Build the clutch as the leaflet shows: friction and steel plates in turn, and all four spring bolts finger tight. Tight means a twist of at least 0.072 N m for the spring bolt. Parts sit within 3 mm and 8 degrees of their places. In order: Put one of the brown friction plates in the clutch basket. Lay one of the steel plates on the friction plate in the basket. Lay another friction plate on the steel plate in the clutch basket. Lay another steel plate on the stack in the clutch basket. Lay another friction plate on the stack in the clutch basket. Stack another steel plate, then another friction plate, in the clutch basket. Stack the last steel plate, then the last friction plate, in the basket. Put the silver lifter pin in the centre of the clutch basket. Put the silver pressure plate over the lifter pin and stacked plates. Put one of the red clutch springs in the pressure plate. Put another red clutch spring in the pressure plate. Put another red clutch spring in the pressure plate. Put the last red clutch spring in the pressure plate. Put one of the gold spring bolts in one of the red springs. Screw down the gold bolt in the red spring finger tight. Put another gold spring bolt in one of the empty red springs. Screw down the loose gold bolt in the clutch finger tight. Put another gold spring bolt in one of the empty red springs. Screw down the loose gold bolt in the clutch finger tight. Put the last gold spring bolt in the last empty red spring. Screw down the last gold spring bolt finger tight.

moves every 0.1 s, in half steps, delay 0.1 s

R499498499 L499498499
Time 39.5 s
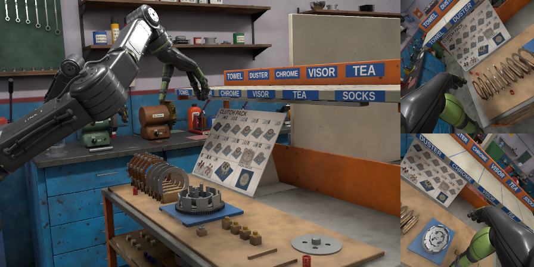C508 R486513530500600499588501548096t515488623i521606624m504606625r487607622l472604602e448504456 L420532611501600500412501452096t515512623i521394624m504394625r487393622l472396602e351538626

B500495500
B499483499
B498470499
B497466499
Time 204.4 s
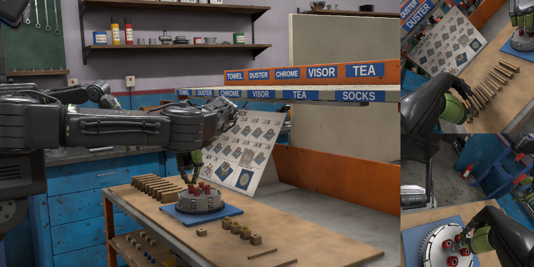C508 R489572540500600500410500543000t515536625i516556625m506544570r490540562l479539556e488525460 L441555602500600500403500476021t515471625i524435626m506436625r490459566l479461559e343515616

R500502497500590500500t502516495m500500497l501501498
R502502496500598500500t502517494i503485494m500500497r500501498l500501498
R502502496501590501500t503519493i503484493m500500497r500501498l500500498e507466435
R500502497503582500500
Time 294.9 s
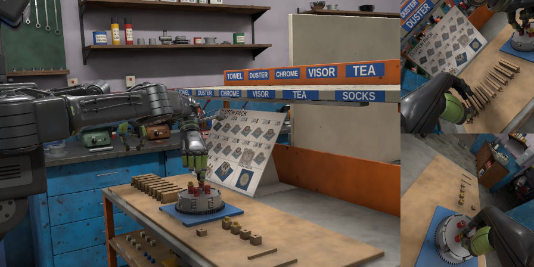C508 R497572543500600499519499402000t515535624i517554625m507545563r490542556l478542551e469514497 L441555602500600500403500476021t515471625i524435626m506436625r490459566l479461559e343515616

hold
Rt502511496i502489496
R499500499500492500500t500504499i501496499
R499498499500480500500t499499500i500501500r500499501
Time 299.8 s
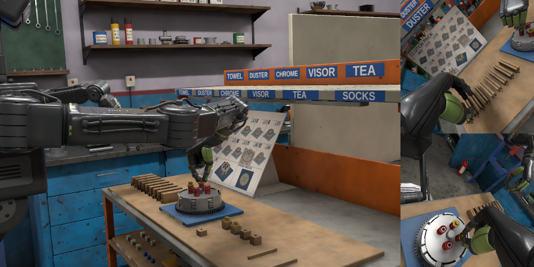C508 R497572544500600500413500549000t514536624i517555625m507544568r490540560l479540554e485524469 L441555602500600500403500476021t515471625i524435626m506436625r490459566l479461559e343515616

R503500497501596499500m500500497l500501498e521496406
R501500499500592500500t504518493m500500497r500501499l500501498e513474424
R500500497501586501500
R500500497503580500500e505460462
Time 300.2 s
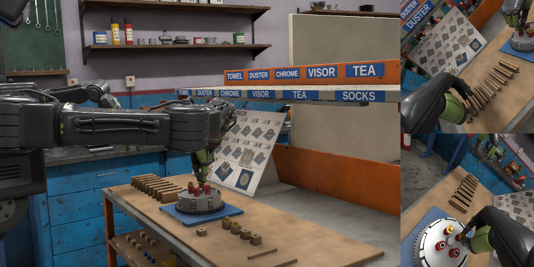C508 R497572544500600499463501593000t514536625i517555625m507544564r490541557l478541552e490522450 L441555602500600500403500476021t515471625i524435626m506436625r490459566l479461559e343515616

R500500497500574500500m500501499r499501499
R500500497500572500500e500474492
R500500497500574500500e500496500
R500500497500576500500
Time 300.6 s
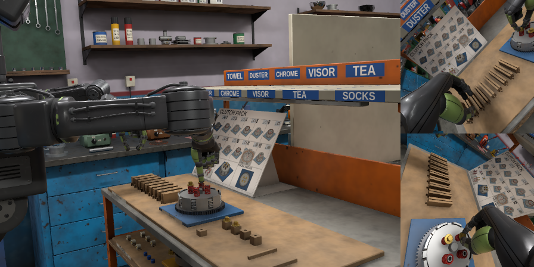C508 R497572544500600500519500598000t514536624i517555625m507545562r490542556l478542551e491514444 L441555602500600500403500476021t515471625i524435626m506436625r490459566l479461559e343515616

R500500497500584500500
R499500496500592500500t505518494r500501499
R499500496500600500500
R500500497500602500500e487502582
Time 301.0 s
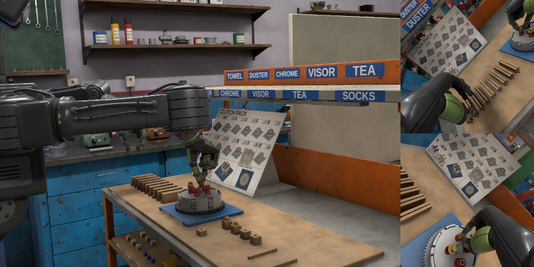C508 R497572543500600500573500568000t514536624i517555625m507545562r490542556l478542551e490514450 L441555602500600500403500476021t515471625i524435626m506436625r490459566l479461559e343515616

R499500496499604501500
R499500496497604500500e474506591
R499500496497602500500
R497502497499602501500e461492590 Le500502500
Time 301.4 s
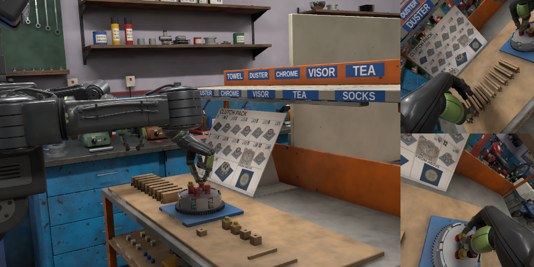C508 R497572543500600501600500498000t514536625i517555625m507545562r490543556l478542551e486515468 L441555602500600500403500476021t515471625i524435626m506436625r490459566l479461559e343514616

R497502497499602501500t506519493i502485494e456480587
R497500497499602501500
R497500497499602501500e452514574 Le501500499
R499502496499600501500e445500572 Le500500500
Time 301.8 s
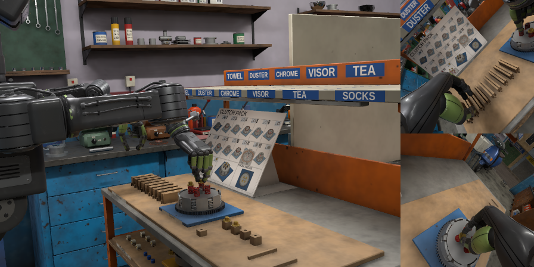C508 R497572543501600501563500422000t514536624i518555625m507545562r490543556l478542551e475515489 L441555602500600500403500476021t515471625i524435626m506436625r490459566l479461559e343514616

R497502497499582501500
R497500497500544503500
hold
R499500496501502501500t507518493
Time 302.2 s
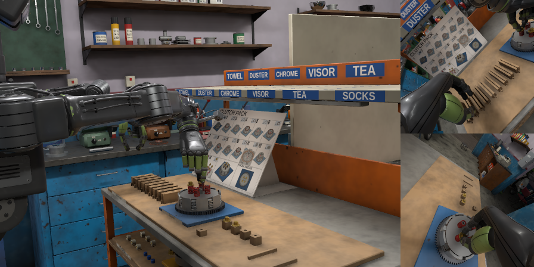C508 R497572543501600500520499402000t514536624i518555625m507545562r490543556l478542551e469514497 L441555602500600500403500476021t515471625i524435626m506436625r490459566l479461559e343514616

hold
hold
R500500497500494503500t504511496i500490496
R500498497500482503500t501502500i500498500
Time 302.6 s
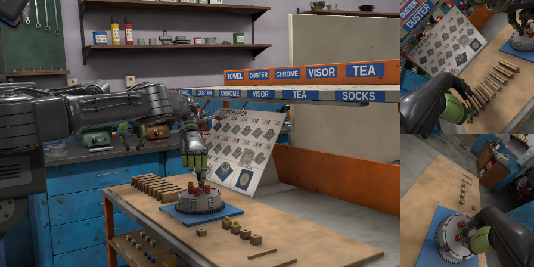C508 R497572543501600500520500402000t515536624i518555625m507545562r490543556l478542551e469514497 L441555602500600500403500476021t515471625i524435626m506436625r490459566l479461559e343514616

R499498496501450501500t500498500i501502500e529496467
R500498497501416501500t500497500i501503500
R500498497501398501500t500495500i499505500m500499502r500499501l500499501e542468440
R499496496500394500500i498506500m500499506r500499502
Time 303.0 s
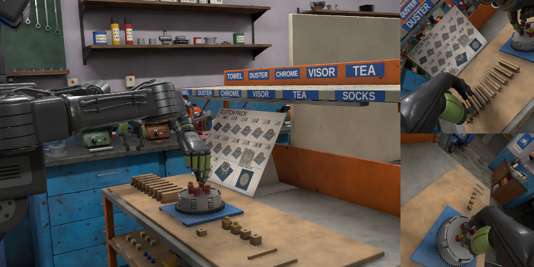C508 R497572543500600500554500416003t514534625i519558626m507545562r490543556l478542551e475512489 L441555602500600500403500476021t515471625i524435626m506436625r490459566l479461559e343515616

R497496497500394500500i498504500m500500507r500498506l501498505
R497498497499394501500i498502500m500500506r500499504l501499504
R499498499500394500500t501500500i499500500m500500505l501498504
R499498499500394500500i499500500m500499504r500500502l501498503
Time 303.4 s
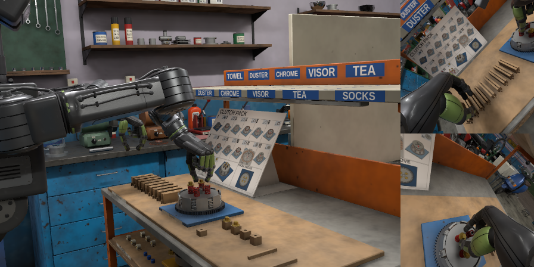C508 R497572543500600500598500482009t514530625i516563626m507544569r490541561l479540555e483505473 L441555602500600500403500476021t515471625i524435626m506436625r490459566l479461559e343514616

R500498497500394500500m500500502e523496414
R500498497501394501500m499500502r500500502l500500502
R499496499501404501500r500500502
R499498499501416501500m500500501r500500502e507506449
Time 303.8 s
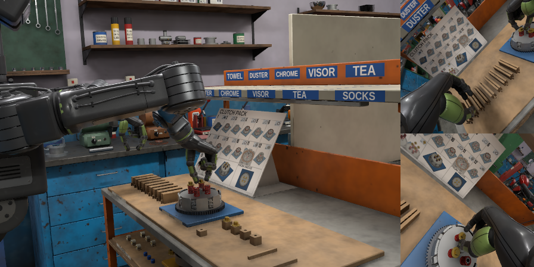C508 R497572543500600499580500559008t515530625i515563626m506544573r490541563l479538558e489505454 L441555602500600500403500476021t515471625i524435626m506436625r490459566l479461559e343514616

R500498500501422501500r500500502l500501501
R500498500501428501500r500500502
R501498499501432501500
R501498499501432501500
